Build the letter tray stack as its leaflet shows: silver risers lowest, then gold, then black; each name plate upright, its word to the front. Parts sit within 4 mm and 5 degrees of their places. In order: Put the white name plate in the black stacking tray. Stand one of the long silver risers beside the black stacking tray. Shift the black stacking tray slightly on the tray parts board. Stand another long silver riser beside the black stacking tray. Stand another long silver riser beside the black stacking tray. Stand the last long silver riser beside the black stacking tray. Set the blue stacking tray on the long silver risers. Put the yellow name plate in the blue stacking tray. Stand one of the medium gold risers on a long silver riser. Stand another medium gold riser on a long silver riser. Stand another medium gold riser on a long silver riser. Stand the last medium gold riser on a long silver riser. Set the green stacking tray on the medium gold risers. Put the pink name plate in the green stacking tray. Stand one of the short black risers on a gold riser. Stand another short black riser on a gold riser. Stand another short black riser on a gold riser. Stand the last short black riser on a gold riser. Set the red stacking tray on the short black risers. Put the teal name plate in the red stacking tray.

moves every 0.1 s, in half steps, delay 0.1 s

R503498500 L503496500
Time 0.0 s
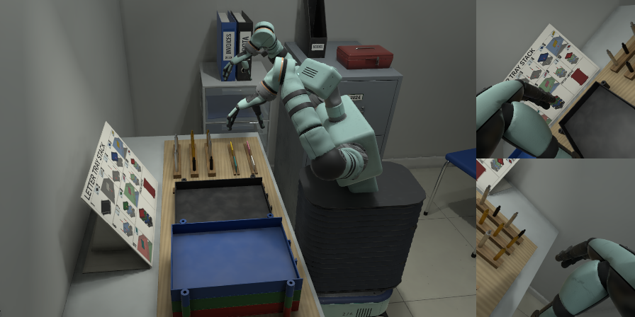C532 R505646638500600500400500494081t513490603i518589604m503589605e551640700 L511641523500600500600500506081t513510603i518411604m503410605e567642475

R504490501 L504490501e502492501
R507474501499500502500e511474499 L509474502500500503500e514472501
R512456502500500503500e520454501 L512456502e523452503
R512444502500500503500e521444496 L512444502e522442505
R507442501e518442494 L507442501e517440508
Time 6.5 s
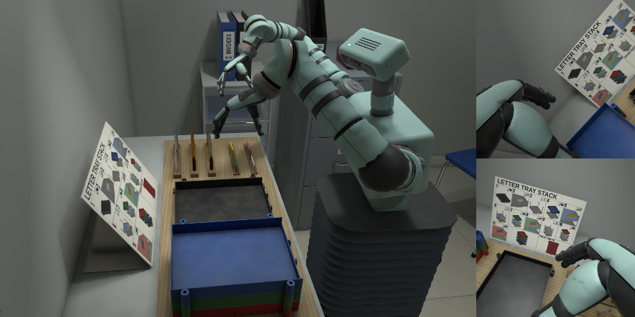C532 R505624547523576439406533505081t513490603i518589604m503590605e558605632 L505609452500600501600500506081t513510603i518411604m503410605e574602407

R526498444423542433500e503526518
R523488452418548420500e505528519
R514482463417552408500e508530522
R500478477414558396500e509528520
R482480493416562384500e511528522
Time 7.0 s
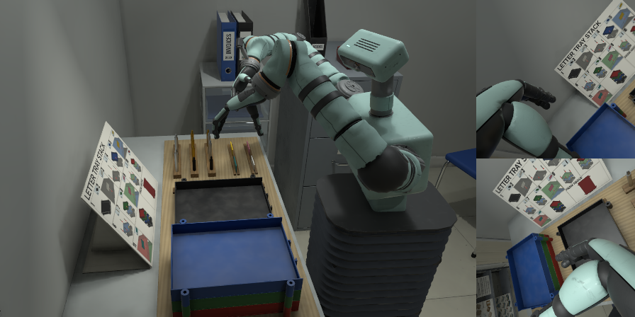C532 R508618533508492401459591489081t513490603i518589604m503590605e560612637 L504609452500600501600500506081t513510603i518411604m503410605e574602407

R466488514416564374500e512528520
R452506531415564369500e514528521
R445526546415566366500e515526520
R445550559418566366500
R452574569419566367500
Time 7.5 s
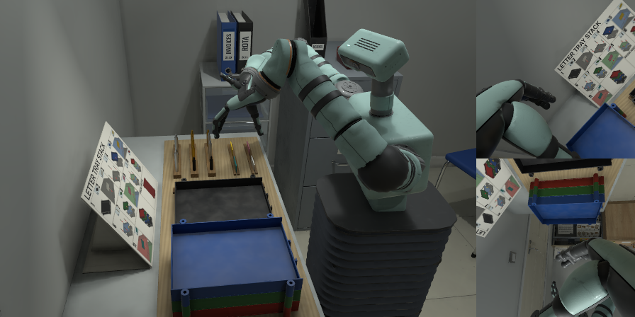C532 R492623544418474449534548420081t513490603i518589604m503590605e565618643 L504609452500600501600500506081t513510603i518411604m503410605e574602407

R466592575421570371500
R483608579423572378500e519514515
R502616578429574387500
R521616573437576396500
R536614567444574407500
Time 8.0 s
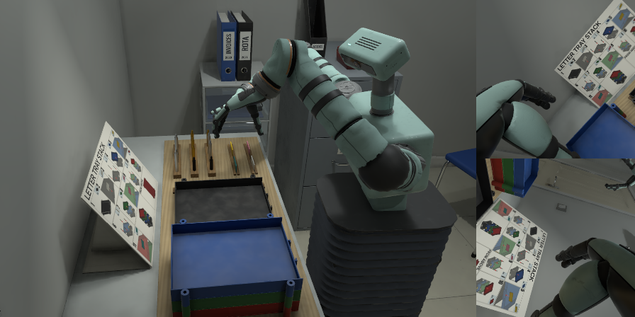C532 R489656567421562502472466410081t513490603i518589604m503590605e571623647 L505609452500600501600500506081t513510603i518411604m503410605e574601407

R547604560451574417500
R555592556462570426500
R559580547471564436500
R559564539477556449500
R553550532484548459500
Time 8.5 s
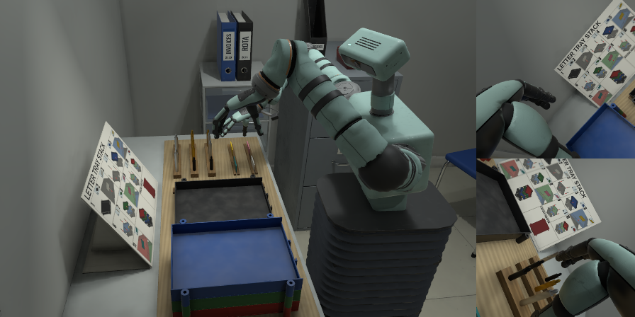C532 R505683582479598504409482462081t513490603i518589604m503590605e575624649 L504609452500600501600500506081t513510603i518411604m503410605e574601407

R546538526491540467500
R536526519494530475500
R524514511497518485500
R512504504499508492500
R504500501
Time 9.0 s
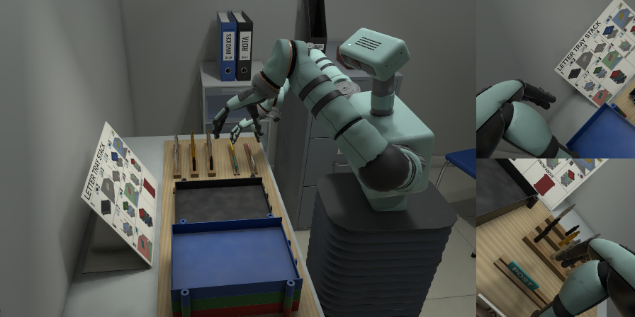C532 R514690587500600500401500487081t513490603i518589604m503590605e577624650 L504609452500600501600500506081t513510603i518411604m503410605e574601407

hold
R503496500
hold
R503498500t500505501i500495501m500495500
R504502498t500510501i500490501m500489500
R508508496t500511501i500488501m500488500
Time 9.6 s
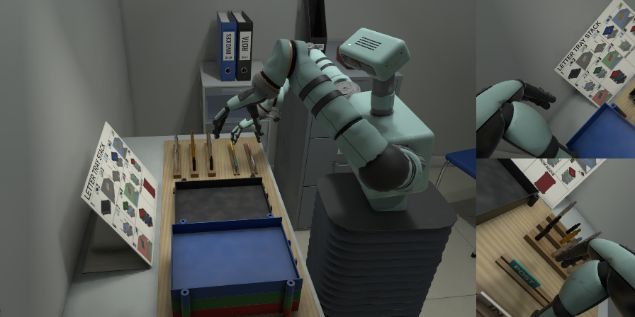C532 R515690587500600500401500487078t513494604i518584605m503585605e576624650 L505609452500600501600500506081t513510603i518411604m503410605e574601407

R511512496t500513500i500488500m500488500
R513516493t500512500i500489500m500488500
R516522492t500511500i500489500m500488500
R518524494t500513500i500489500m500488500
R518526494499502502500t500503500i500499500m500499500
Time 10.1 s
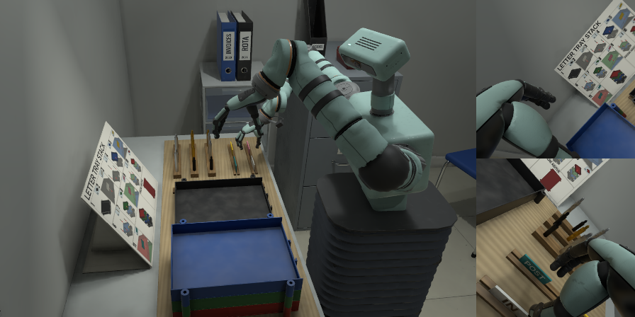C532 R517695585500600500401500486046t513510605i518568606m504568605e575626650 L504609452500600501600500506081t513510603i518411604m503410605e574601407

R517530495t501512498i500493499m500497499
R515532497t500501500i500496500m500496500
R511530499t500503500i500495500m500495500
R506528499t499501500i500498500m500496500
R504526498t500509499i500494499
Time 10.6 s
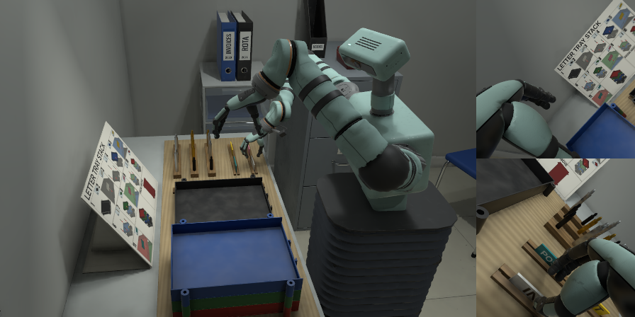C532 R521705584500600500401500487031t513517604i518561605m504561605e573631650 L504609452500600501600500506081t513510603i518411604m503410605e574601407

R504520498t499500500i500499500
R503512500t500505499i500495499m500498499
R503508500t500497500i500502500m500499500
R503504500
Rt500497501
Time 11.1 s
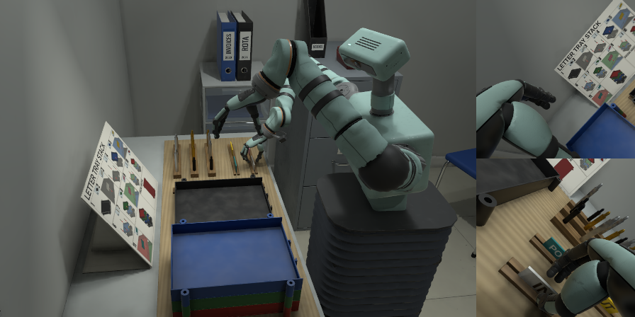C532 R521710584500600500401500487026t513520604i518558605m504560605e571634649 L504609452500600501600500506081t513510603i518411604m503410605e574601407

hold
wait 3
R503494500
hold
hold
hold
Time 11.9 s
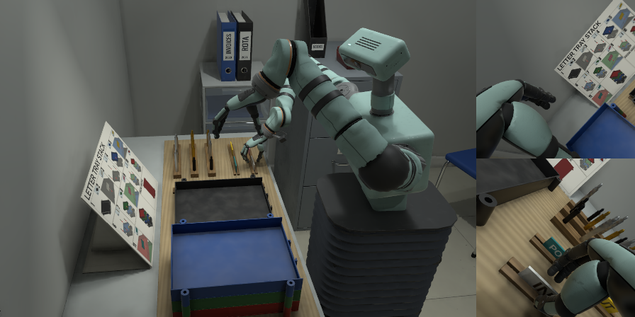C532 R521709584500600500401500487028t513519605i518559605m504560605e571634649 L504609452500600501600500506081t513510603i518411604m503410605e574601407

Rt500506500i500497500m500496500
R503498500
R503500500t500506500i500497500m500496500
R503500500503498500500t500505500i500497500m500496500
Rt500505500i500497500m500496500
R501498498500500500500i500497500m500496500
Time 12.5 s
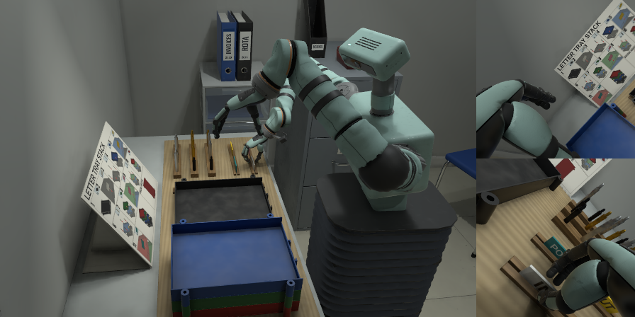C532 R521710584500600501401500486015t513527605i518555605m504554605e571634649 L504609452500600501600500506081t513510603i518411604m503410605e574601407

Rt500505500i500497500m500496500
Rt500505500i500497500m500496500
Rt500505500i500496500m500496500
Rt500505500m500495500
Rt500505500i500496500m500495500
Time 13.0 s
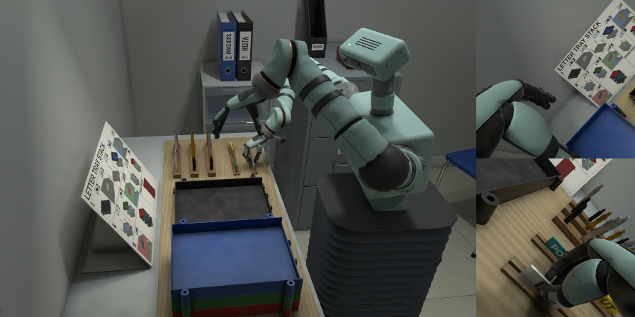C532 R521710584500600500401500487004t513533605i518550605m504548605e571634649 L504609452500600501600500506081t513510603i518411604m503410605e574601407

Ri500496500m500495500
Rt500500499m500501500
Rt500500499i500496500m500501499
Ri500495500
Rt501514496i500494498m500494498
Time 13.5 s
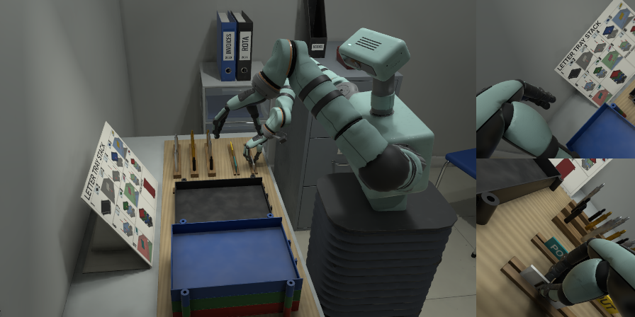C532 R521710584500600501401500487002t513533605i518546606m504548605e571634649 L504609452500600501600500506081t513510603i518411604m503410605e574601407

Rt503526489i499488494m500490497
Rt504534482i498482490m501488495
Ri498481489m501488494
hold
R503496500
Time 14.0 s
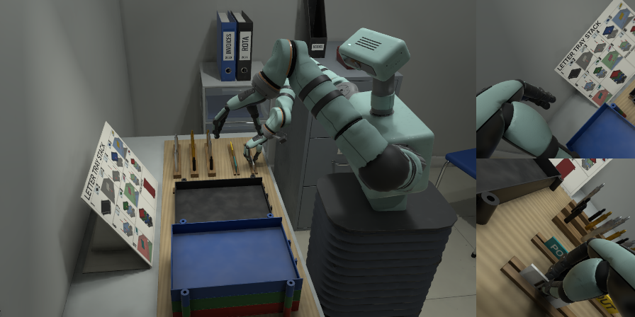C532 R521710584500600501401500487000t513536605i518545605m504546606e571634649 L505609452500600501600500506081t513510603i518411604m503410605e574601407

R503490500
R502482501
R502472501
R501466498
R497462488
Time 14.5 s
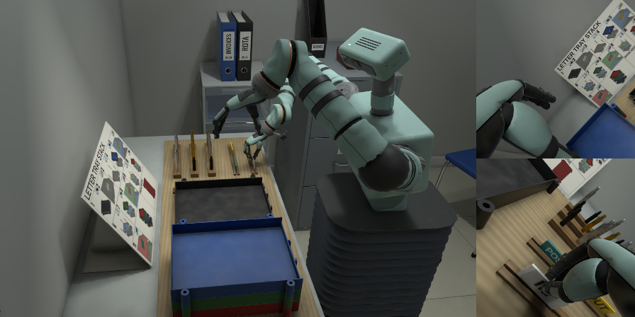C532 R521705584500600501401500487000t513536605i518545605m504546606e573631650 L505609452500600501600500506081t513510603i518411604m503410605e574601407

R492460475
R488464457m500487493
R486468443
R494474434
R502482427
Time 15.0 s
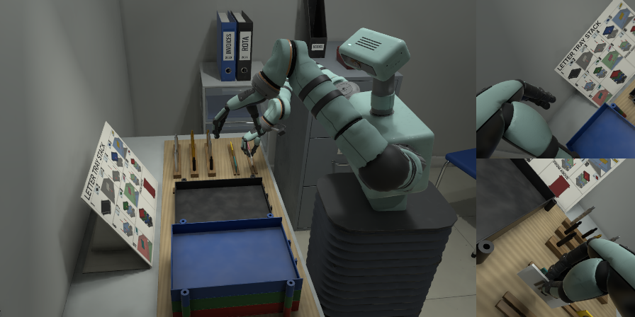C532 R518697573500600501401500487000t513536605i518545605m505546606e565631646 L504609452500600501600500506081t513510603i518411604m503410605e574601407

R509488425499500502500
R513492426
R515496427
R516498428
R520500427t505531483i498482491m499486492
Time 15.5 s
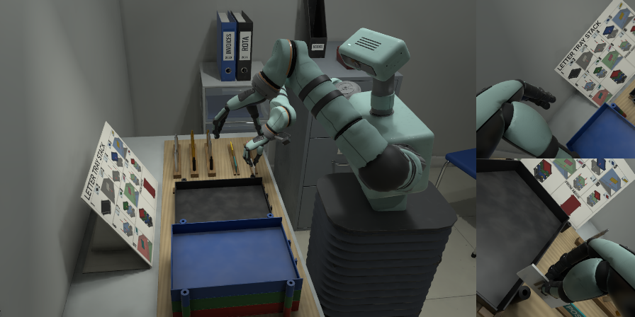C532 R521695551500600500401500487000t513536605i518545605m505546606e542637628 L504609452500600501600500506081t513510603i518411604m503410605e574601407

R523500423
R527502427
R532504434
R533502442i499480490m502489494 L504496501
R534504448
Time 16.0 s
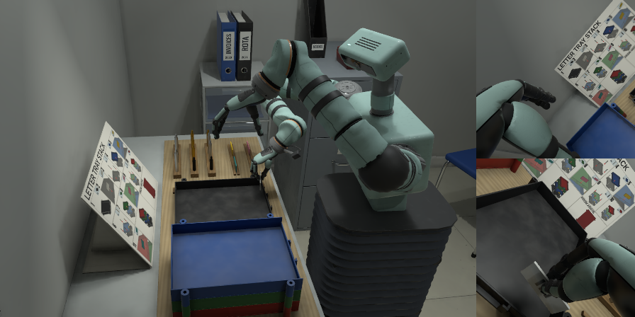C532 R528696532500600500401500487000t514536605i517546605m502544605e529638604 L505609452500600501600500506081t513510603i518411604m503410605e574601407

R531510458
R523514467
R515518481
R507522495
R503516500
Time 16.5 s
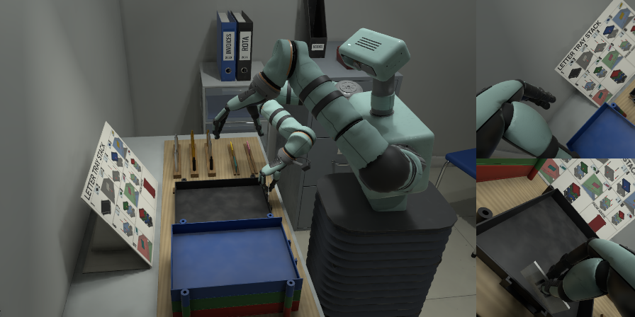C532 R533701524500600500401500487000t514536605i518546605m502544605e526641593 L505609451500600501600500506081t513510603i518411604m503410605e574601407

R503510502t503530483i499480489m502489493
hold
hold
hold
hold
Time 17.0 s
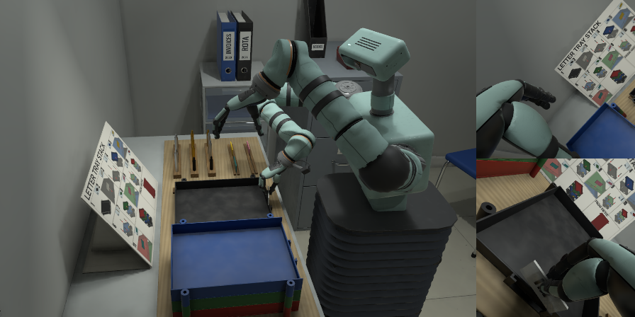C532 R533703524500600500401500487000t515536605i517546605m507544605e526643593 L505609452500600501600500506081t513510603i518411604m503410605e574601407

hold
hold
R502498504
hold
hold
hold
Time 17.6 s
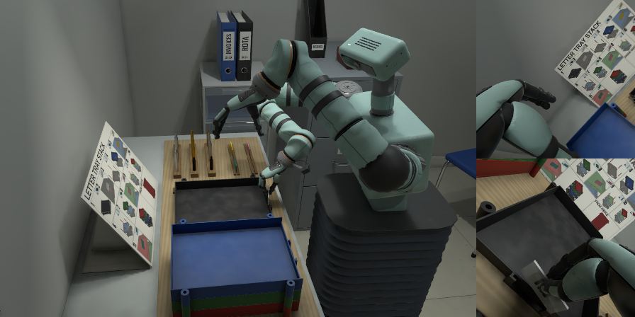C532 R533703524500600500401500487000t515536605i517546605m507544605e527643593 L505609452500600501600500506081t513510603i518411604m503410605e574601407

R502498501500496500500t501530483i499481490m497488493
R503498500500492503500
R504500501501486506500
R505502504501482506500
R505500504502482504500
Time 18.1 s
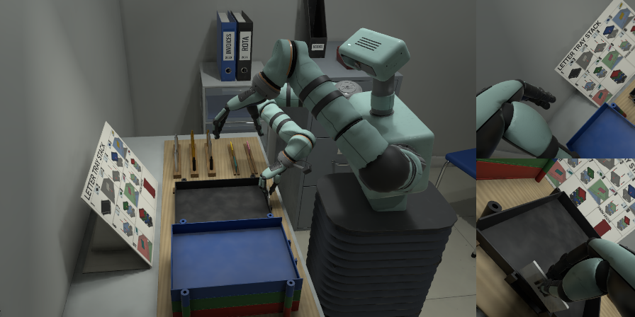C532 R533704524497600501402497479000t515536605i518546605m506544605e527644595 L505609452500600501600500506081t513510603i518411604m503410605e574601407

R503498502502484504500
R504500501500488503500
R504498501499494502500
R503498502499498502500
hold
